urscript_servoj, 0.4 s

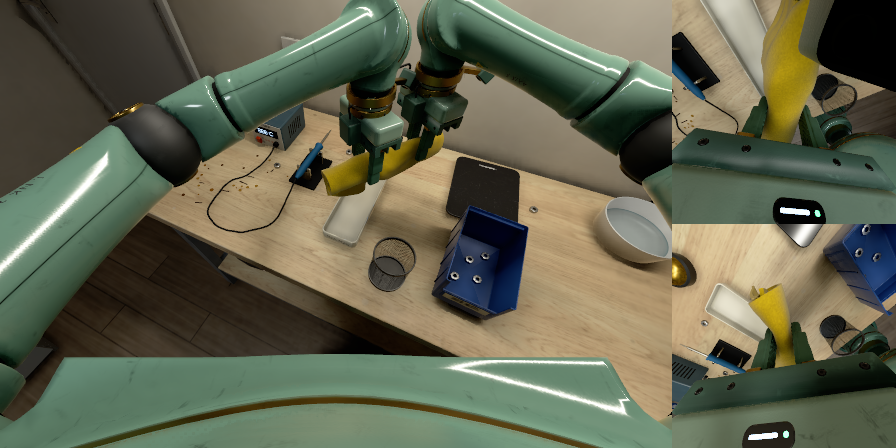R joints 83 29 -74 86 127 -129 -16, 506 -158 195, -5 -2 -100, -89 -46 5, 22. L joints 80 -1 -70 75 123 -131 58, 454 -56 194, -7 -4 -100, -88 -47 8, 41. Torso joints 404. Base. Head 0 58. Camera 114 0 547, 53 0 -85, 0 -100 0
servoj([1.4543, 0.5090, -1.2895, 1.5063, 2.2252, -2.2470, -0.2772]) # right
rq_move(205) # right
servoj([1.3936, -0.0148, -1.2248, 1.3131, 2.1428, -2.2841, 1.0054]) # left
rq_move(160) # left
set_torso([0.404])
set_base([0.000, 0.000, 0.0000])
set_head([-0.0005, 1.0116])

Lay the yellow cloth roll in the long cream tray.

servoj([1.4133, 0.4387, -1.2162, 1.3561, 2.1513, -2.2921, -0.5850]) # right
rq_move(212) # right
servoj([1.4091, -0.0582, -1.2526, 1.2416, 2.0824, -2.1973, 1.1641]) # left
rq_move(169) # left
set_base([0.000, 0.000, 0.0005])
set_head([0.0016, 1.0118])
